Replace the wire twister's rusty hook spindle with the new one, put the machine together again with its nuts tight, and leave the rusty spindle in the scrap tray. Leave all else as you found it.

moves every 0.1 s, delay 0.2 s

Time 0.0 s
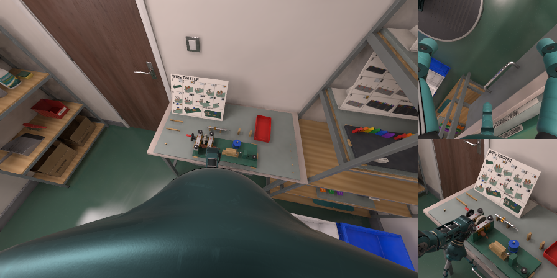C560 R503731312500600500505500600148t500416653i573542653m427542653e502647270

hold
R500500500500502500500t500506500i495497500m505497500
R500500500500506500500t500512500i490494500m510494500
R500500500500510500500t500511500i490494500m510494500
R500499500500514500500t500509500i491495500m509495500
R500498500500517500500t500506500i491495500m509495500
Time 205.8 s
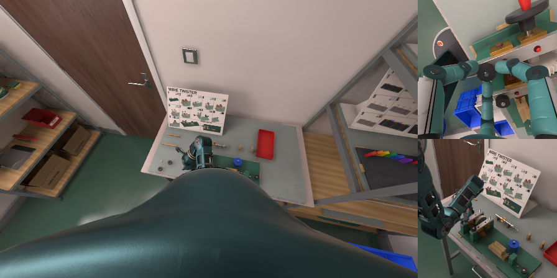C560 R477700320500600500590500543031t500476651i520511651m478513651e500648263

R500500499501549500500i503502501
R500500499501549500500t500498501
R500499500501549499500t500498501i502501501m499500500
R500500500500549499500
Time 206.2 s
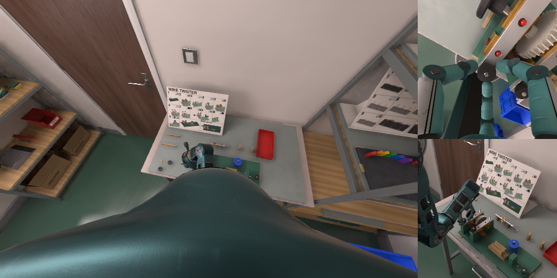C560 R477700320500600499598500479034t500475652i521512651m477513652e501649252

R500500500501547500500t500499500
R499500500501534500500
R499499500501518500500
R500500500500508500500
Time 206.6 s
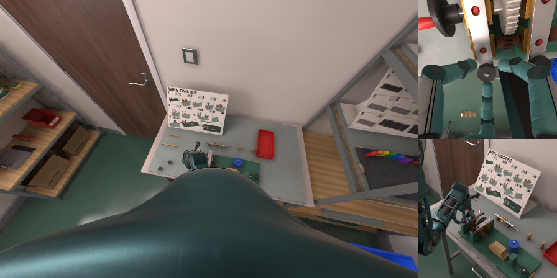C560 R477700320501600499560499420037t500473653i523513652m477513652e503649243

R500500500
hold
Rt500502500i498499500m502499500
Rt500505500i496498500m504498500
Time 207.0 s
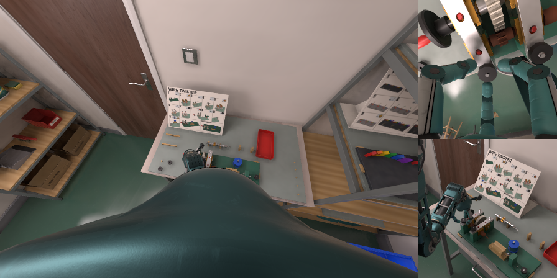C560 R477700320500600499545499410037t500473652i523513652m477513652e504649242

Ri496498500
Rt500505500i496498500m504498500
Rt500504500i496498500m504498500
Rt500510496i487493494m513493494
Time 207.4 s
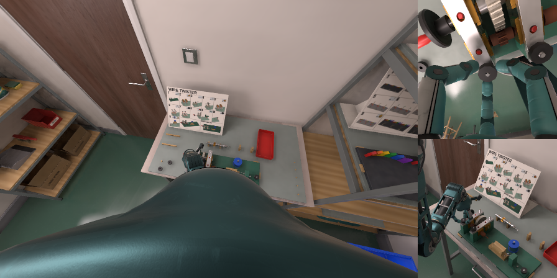C560 R477700320500600499545499411029t500478652i520512652m480512652e504649242

Rt500523488i472484481m528484481
Rt500530481i464479470m536479470
R500499500501497500500t500526484i468482476m533481475
R500499499500482500500t500524486i470483478m532482477
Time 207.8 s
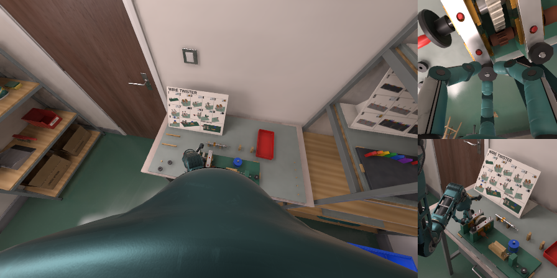C560 R477700320500600499545499411022t500481652i516509651m482510652e504649242

R500499499500467500500t500523487i471483479m531482478
R500499499500460500500m531482477
R500499499500458500500
R500499499499458501500
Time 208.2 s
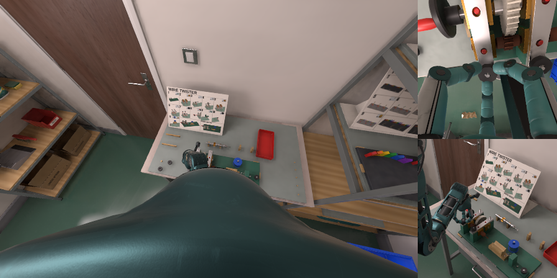C560 R477700320501600500571500430021t500482651i516509651m482510652e503649243

R501499499499458501500
R501499499500458500500
R501499499500458500500
R501499499500459500500
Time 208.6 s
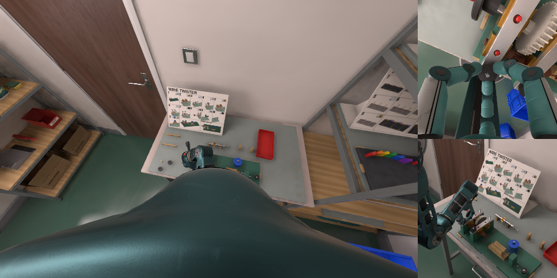C560 R476700320500600500599500485021t500482651i516509651m482510652e501649251

R501500500499462500500
R501499500499476500500
R502499500500491500500
hold
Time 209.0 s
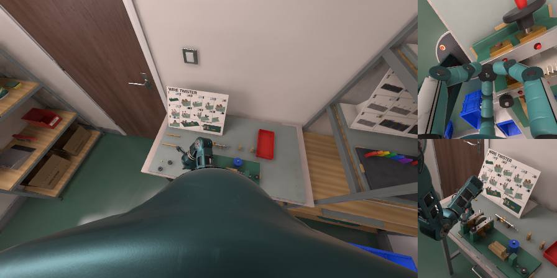C560 R476700320500600500591500541021t500482651i516509651m482510652e500649261

hold
Rt500518490i477487485m525486484
Rt500506497i492495496m509495496
Rt500499500i501500500m499500500
Rt500499500
R501500500t500499500i501501500m499501500
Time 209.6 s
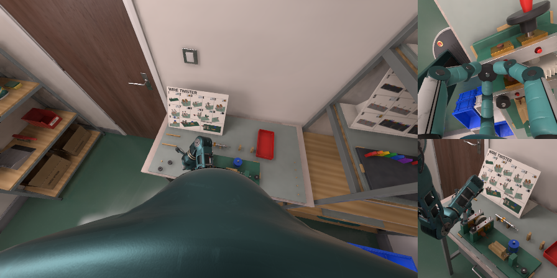C560 R476700320500600500589500545024t500480651i517510652m482511652e500648263

Rt500499500i501501500m499501500
Rt500497500i503502500m497502500
Rt500497499
Rm499501500
Rt500499500i502501500m499500500
R500500500500504500500t500498501
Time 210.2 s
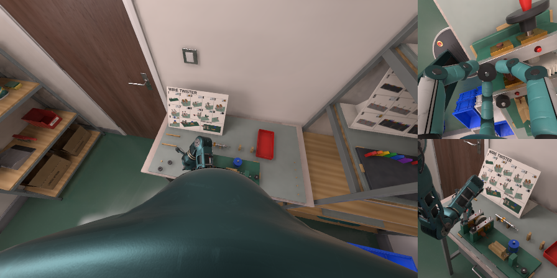C560 R476700320500600500590500544031t500476652i520512652m478512652e500648263

R500500500500521499500i502501500m499501500
R501500500500539499500
R501500499500547500500i501501501
R500500499500549500500
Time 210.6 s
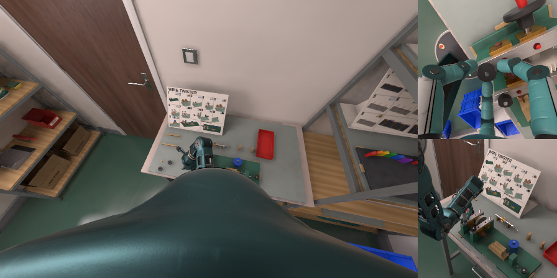C560 R477700320501600500595499532035t500474652i522513652m478513652e500649260

R500500500501549500500t500499500
R500500500501549500500
R500500500501549500500
R500499500501546500500
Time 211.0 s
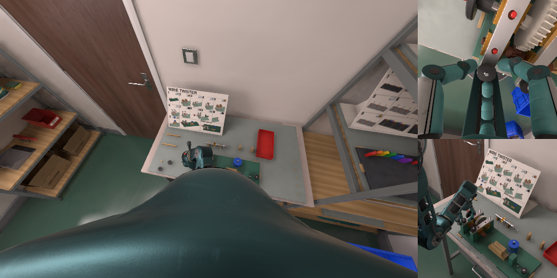C560 R477700320501600499592499462037t500474652i523514653m477513652e501649249

R499499500501533500500
R499500500501519500500
R500500499
R500500500500502500500
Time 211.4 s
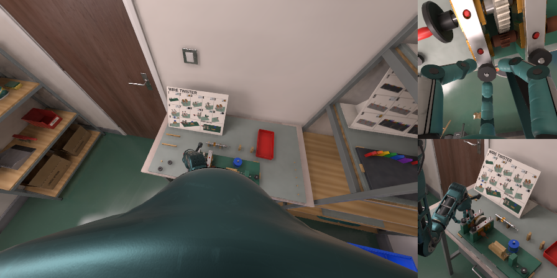C560 R477699321500600499552500414037t500473652i523514653m477513652e504649242

R500500500
Rt500502501i497498500m502499501
Rt500504501i495497500m504498501
Rt500504500m504498500
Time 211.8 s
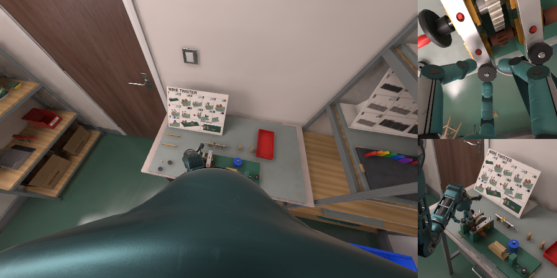C560 R477700320500600500545500411037t500473652i523514653m477513652e504649242

Rt500506500i495497500m505497500
Rt500505498i494497497m506496497
Rt500515493i481489489m520489489
R500500500500497500500t500520489i475486483m526485483
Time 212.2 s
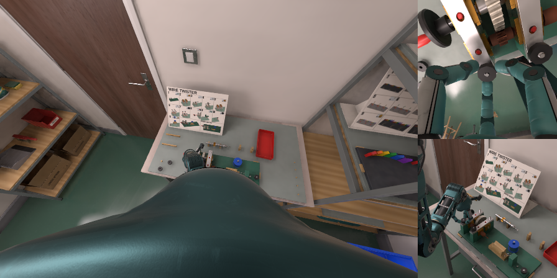C560 R477700320500600500545500411028t500478653i519511653m480511653e504649242

R500499500500483500500t500520489i476486484m526485483
R500499499500468500500t500522488i473484481m529483480
R500499499500460500500t500523487i471484480m531482478
R500499499500458500500t500525485i469482477m533481475
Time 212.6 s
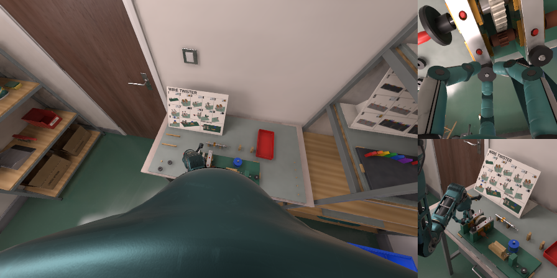C560 R477700320500600499554500416022t500481651i516509651m482510652e504649242

R500499499500458500500t500527483i467481474m535480472
R500499499500458500500t500527484
R500499499500458500500
R501499499499458500500t500528484i466481473m536479471
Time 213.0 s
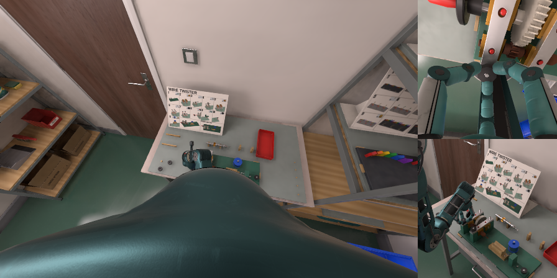C560 R477700320500600500593500462021t500481651i515509651m482510652e502649248

R501499499499458500500
R501500499499462500500t500521488i473485481m529483480
R501500499499476500500t500507497i490494495m511494495
Rt500499500i501500500m500500501
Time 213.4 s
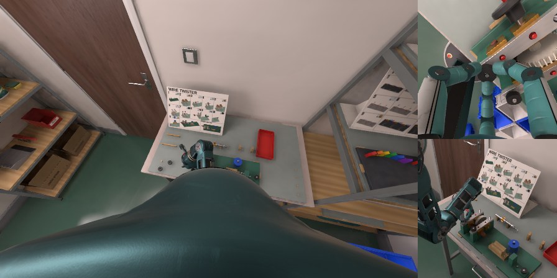C560 R477700320500600500597500524021t500481651i515509651m482510652e501649259

R501500499500499500500t500499500m499500500
R501500499t500499500i501501500m499501500
Rt500499499i501501499m498501499
R501500500t500497499i502501499m497502499
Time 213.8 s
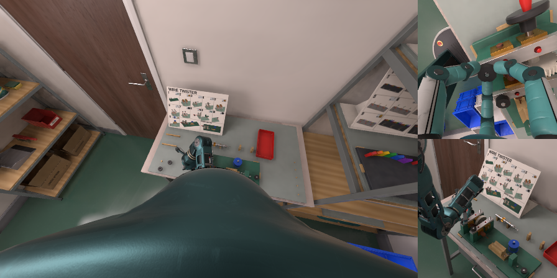C560 R476700320500600500590500545025t500479651i517510652m481511652e500648263

Rm498501500
hold
Rt500500501i502501501
R500500500500503500500t500499501i503502501m499501500
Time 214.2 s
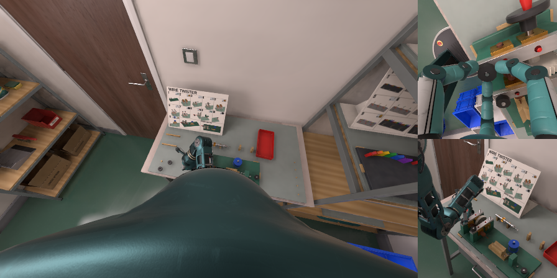C560 R477700320500600500590500544031t500476651i519511651m479512651e500648263

R500500501500520500500t500498501
R500500500500539500500t500498501i502501501
R500500499500548500500
R500500499501549500500t500499501i501501501
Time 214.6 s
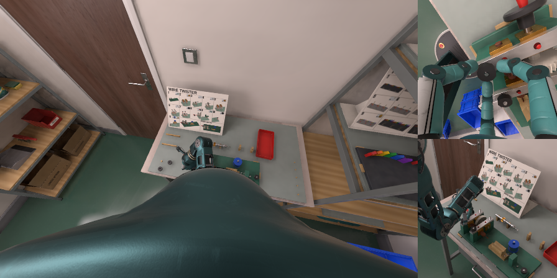C560 R477700320500600500594500533034t500475651i522513652m478513652e500649261

R500500500501549500500
R500500500501549499500m499500501
R500500500501549499500
R500500500501547500500
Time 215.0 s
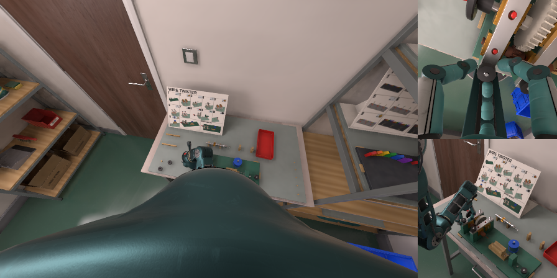C560 R477700320500600499593500462037t500473653i523513653m477513652e501649249

R499500500501533500500
R499500500501518500500
R500500499500508500500
hold
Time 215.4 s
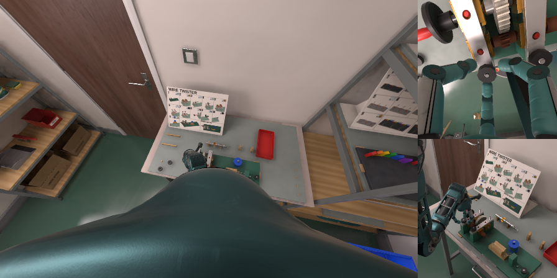C560 R477700321500600500551499414037t500473653i523513653m476514653e504649242

hold
Rt500503500i497498500m503498500
Rt500506500i495497500m505497500
Rm505497500
Rt500505500i495497500m505497500
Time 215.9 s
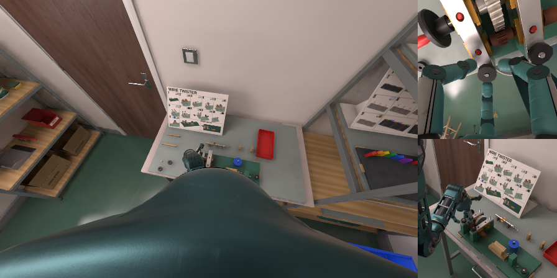C560 R477700320500600500545499411036t500474653i523513653m477513653e504649242

Rt500509496i489494494m511494494
Rt500517491i479488487m522487486
R500500500500497500500t500519490i478487486m524486485
R500499500500483500500t500514494i484491491m518489490
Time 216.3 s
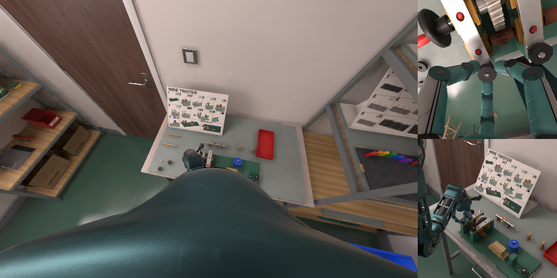C560 R477700320500600500545499411025t500479653i517510652m482511653e504649242

R500499500500468500500t500516492i481489489m521488487
R500499499500460500500i481489488m522487487
R500499499500458500500t500517491i479488487m523487486
R500499499500458501500t500520489i476486484m526485483
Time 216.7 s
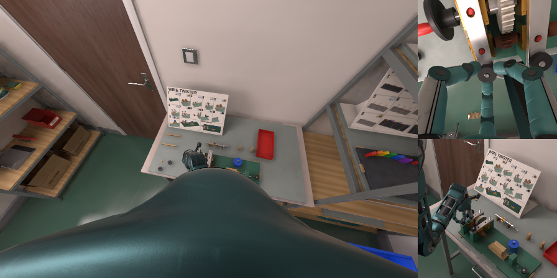C560 R477700320501600500566499424022t500480652i516509651m482510652e503649243

R500499499500458501500t500522488i474485482m529483480
R500499499500458500500t500524487i472484480m531482478
R501498499499458500500t500524486i471484479m531482477
R501498500499459500500t500521488i474485482m528483480
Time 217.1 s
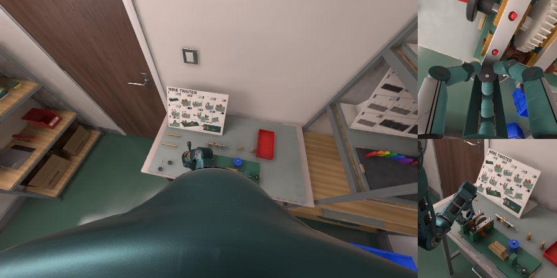C560 R477700320500600500597500477022t500481651i516509651m483510652e501649250

R501499500499462500500
R501498499500476500500t500523487i472484480m531482478
R501498499500491500500t500524486i471484479m531482477
hold
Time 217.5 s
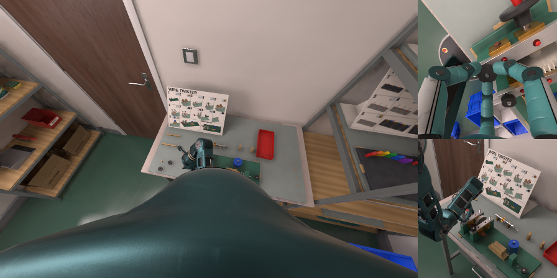C560 R477700320500600500593500537022t500481651i516509651m482510652e501649261

hold
Rt500518490i477487485m525485484
Rt500506497i492495496m509495496
Rt500499500i501500500m499500500
Rt500499500
R501499500t500499500i501501500m499501500
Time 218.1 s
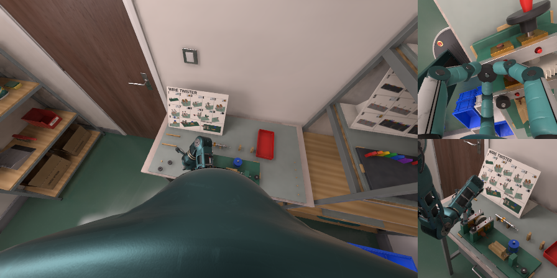C560 R477700320500600500589500545022t500481651i516509651m482510652e500648262

Rt500499500i501501500m499501500
Rt500497499i503501499m497502499
Rt500497499
Rm498501500
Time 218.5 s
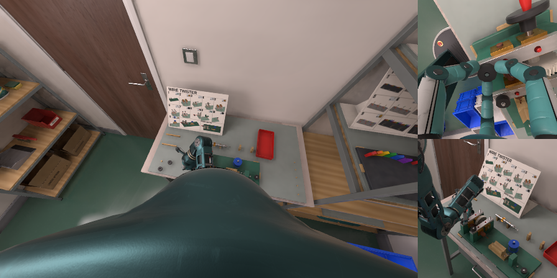C560 R477700320500600500590500544028t500477652i519511652m480511652e500648263

Rt500499501i502501501
R500500500500503500500t500499501i502501501m499501501
R500500500500520499500t500499501i502501501
R500500499500539499500i502501501
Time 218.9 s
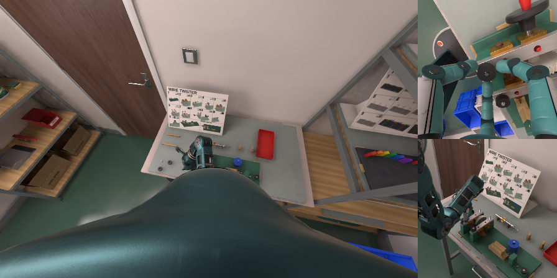C560 R477700320500600500590500544034t500475652i521512651m478513652e500648263

R500500499500548500500t500499500
R500500499501549500500
R500500499501549500500
R500500499501549500500
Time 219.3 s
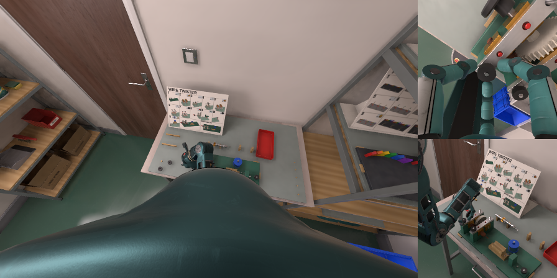C560 R477700320501600499599499489036t500474652i523513652m477513652e501649255

R500500500501549500500
R500500500501547500500
R500500500501533500500
R499500500501518500500
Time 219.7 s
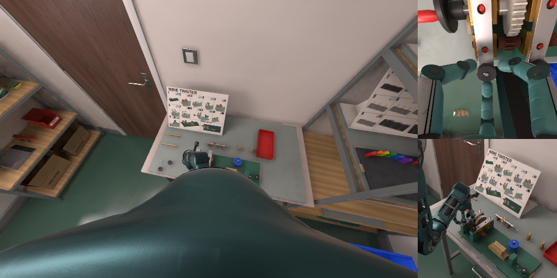C560 R477700320500600499566499425037t500473652i523513652m477513652e503649244

R500500500500508500500
hold
hold
Rt500502500i498499500m502499500
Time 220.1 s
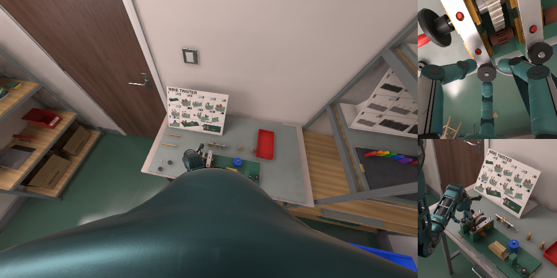C560 R477700320500600500545500411037t500473652i523513652m477513652e504649242

Rt500504500i496497500m504498500
Rm504497500
Rt500504500i495497500m504497500
Rt500504500m504498500
Rt500501500i499499499m501499499
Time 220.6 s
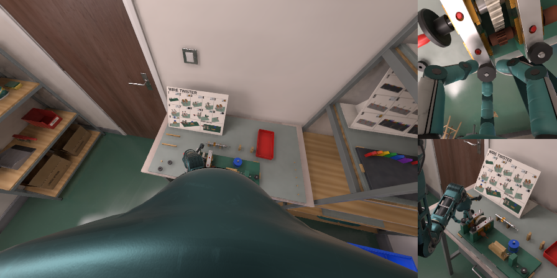C560 R477700320500600500545500411030t500477652i520512653m480512653e504649242

Rt500511495i485492492m516491492
R500500500t500521488i473484481m528484481
R500500500500497500500t500526485i469482477m533481476
R500499500500483500500t500522488i473484481m529483479
R500499500500467500500t500519490i475486484m527484482
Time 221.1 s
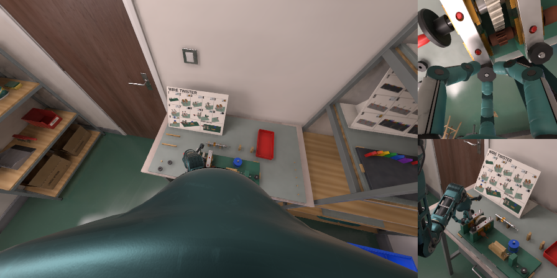C560 R477700320500600500546500411022t500480651i516509651m483510652e504649242

R500499500500460500500t500520490i475486483m528484481
R500499500500459500500t500522488i473485481m530483479
R500499500500458500500t500525486i469483477m533481475
R500499500500458500500t500528483i466481473m536479470
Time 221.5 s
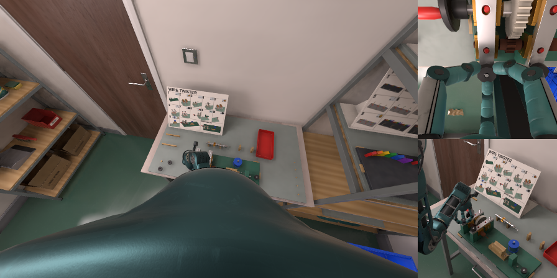C560 R477700320500600499581499442022t500480651i516509651m483510652e503649244

R500499500500458500500t500529482i465480471m537478468
R500499499500458500500
R500499499500458500500t500528483i466481472m537478469
R501499499499461500500t500521488i473485481m530483479
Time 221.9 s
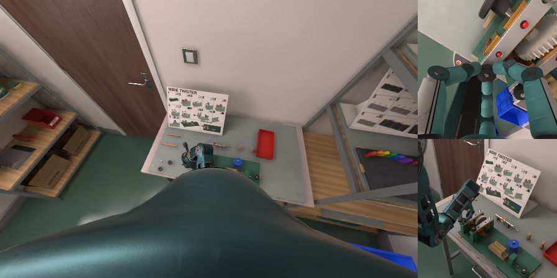C560 R477700320501600500600499501021t500481651i515509651m483510652e501649253

R501499499499476501500t500508497i490494495m511493495
Rt500499500i500500501m500500501
R501499499500499500500t500499500i501500500m499500500
Rt500499499i501501499m499501499
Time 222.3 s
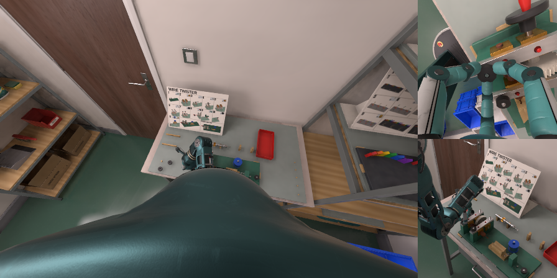C560 R477700320500600500590500544023t500480651i516509651m482510652e500648262

Rt500499499i501501499m498501499
Rt500498499i501501499m498501499
Rt500498500m498501500
R500500500500504500500
R500500500500521500500t500501500
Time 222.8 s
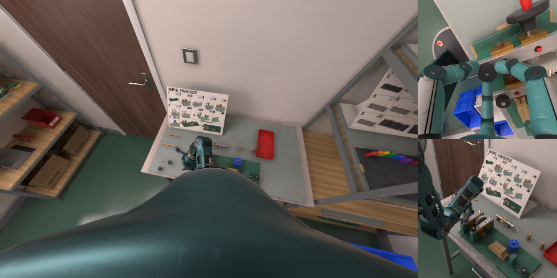C560 R477700320500600500590500545029t500477651i519511651m480512652e500648263

R500499500500539500500
R500499499500547500500t500500501i502501501m499501501
R500500499500549500500t500499501i503502501
R500500500501549500500t500497501m498501500
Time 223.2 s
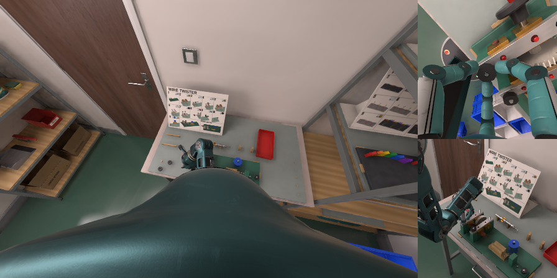C560 R477700320500600499599500516030t500477651i519511651m479512652e501649258

R500500500501549499500i503501501m499501500
R500500500501549499500t500498501
R500500500501546500500
R500500500501534500500
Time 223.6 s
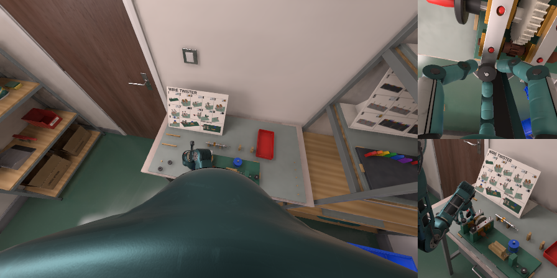C560 R477700320500600499584499445035t500474652i522513652m477513652e502649246

R499500500501519500500t500499500
R499500499501508500500
hold
hold
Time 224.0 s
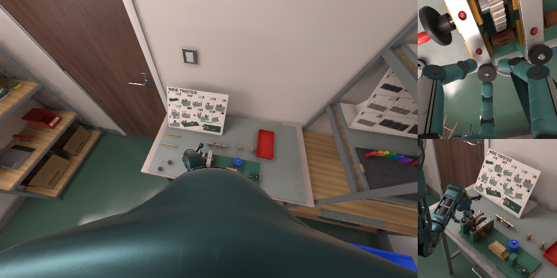C560 R477700320500600500547500412036t500473653i523513652m477513652e504649242

Rt500503500i498499500m502499500
Rt500505500i496498500m504498500
Rt500505500i496497500
Rt500505500i496497500m504498500
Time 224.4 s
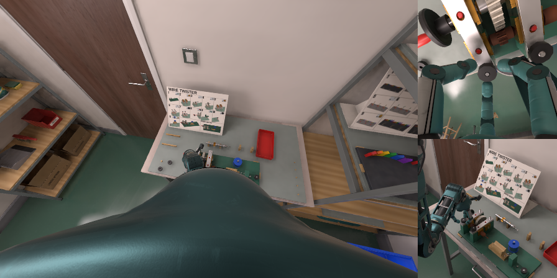C560 R477700320500600500545500411035t500474652i522513653m478513652e504649241

Rt500501500i499499500m501500500
Rt500509496i488493494m511493494
Rt500518490i477487485m522487486
Rt500523487i472484480m527484481
R500499500500497500500i473484481
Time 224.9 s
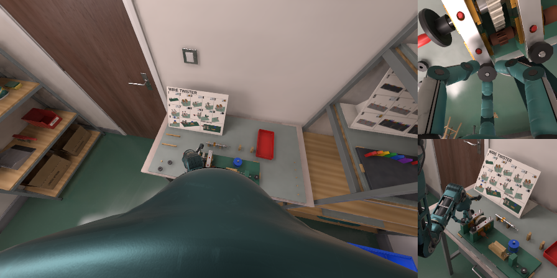C560 R477700320500600500545500411025t500478652i518510652m482510652e504649241

R500498499499483500500t500525486i470483478m531482478
R500498499499467500500t500523487i472484480m529483480
R500498499500459500500t500525486i470483478m531482478
R500498499500458500500t500528483i467481473m534480473
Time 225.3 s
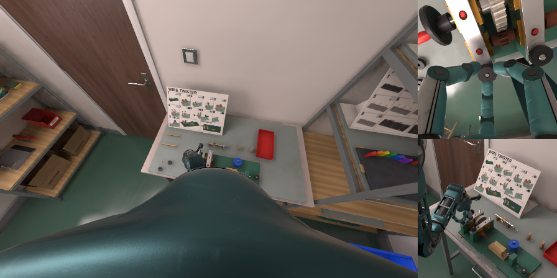C560 R477700320500600500554499416022t500480651i516509651m483510651e504649242

R500499500500458501500t500531480i464479469m537478469
R501499500500458501500t500532479i462478467m539478466
R501498500500458500500
R501498500499458500500
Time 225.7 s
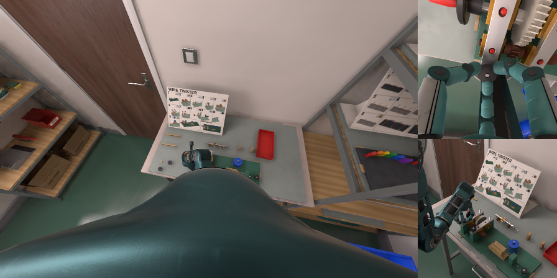C560 R477700320500600500593500463021t500481651i516509651m483510651e502649248

R501498500499459500500
R501498500500462500500
R501498500500476500500
hold
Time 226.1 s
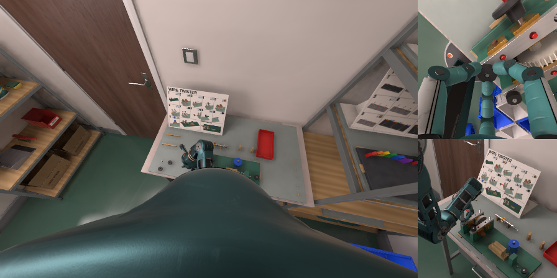C560 R477700320500600500597500524021t500481651i516509651m483510651e501649259

hold
R501498500500500500500t500525486i470483478m531482477
Rt500509496i488494494m512493494
Rt500499500i500500501m500500501
